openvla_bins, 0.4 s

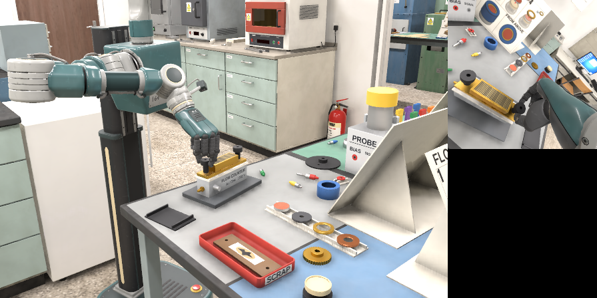R -46 29 1129, 2 94 34, 76 21 -62, 13, tips 14 26 124, 15 64 126, 7 44 69, -10 41 62, -22 41 56. Base. Camera 524, -2 -94 -34

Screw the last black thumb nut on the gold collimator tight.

128 128 128 128 128 128 41 118 128 128 138 128 128 128 128 128 128 128 128 128 128 128 128 128 128
